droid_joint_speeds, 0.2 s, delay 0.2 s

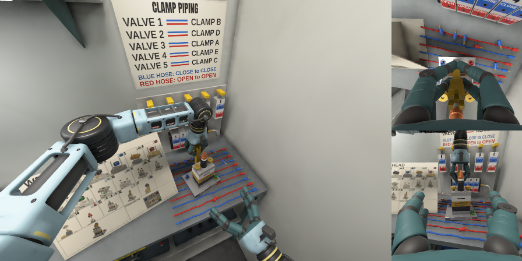R joints -38 37 -22 134 8 10 94, 358 -65 1011, 77 64 7, 64 -77 0, 112, tips 19 -66 131, 19 66 131, -19 66 131, -19 -66 131. L joints 91 18 -93 74 -96 89 8, 560 85 1021, 10 10 -99, 68 -73 -1, 0, tips 19 6 130, 19 -5 130, -19 -13 131, -19 13 131. Torso joints 761. Base. Camera 138 13 1473, 77 12 -62, 16 -99 0

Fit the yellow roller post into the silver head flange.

[0.00, 0.00, 0.00, 0.00, 0.00, 0.00, 0.00, 0.00, 0.000, 0.000, 0.000, 0.000, 0.000, 0.000, 0.000, 0.000, 0.000, 0.000, 0.000, 0.000, -0.01, -0.02, -0.01, -0.03, -0.01, -0.01, -0.01, 1.00, 0.000, 0.000, 0.000, 0.000, 0.000, 0.000, 0.000, 0.000, 0.000, 0.000, 0.000, 0.000, 0.000, 0.000, 0.000, 0.00]
